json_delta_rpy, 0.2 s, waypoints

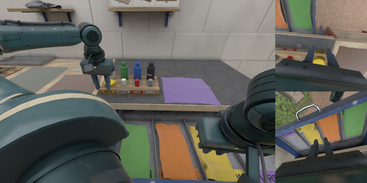R 324 93 904, 26 16 -95, -70 72 -7, 19. L 208 502 920, 8 7 -99, -71 71 0, 37. Base. Head 54 34. Camera 81 72 1185, 48 67 -56, 81 -58 0

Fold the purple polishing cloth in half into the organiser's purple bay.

{"right": {"position": {"x": -0.4, "y": -0.2, "z": 0.2}, "rotation": {"roll": 0.0, "pitch": -0.1, "yaw": 0.0}}, "left": {"position": {"x": -0.4, "y": -0.2, "z": 0.3}}, "base": {"forward": 1.9, "left": 1.8, "turn_left": 5.3}}
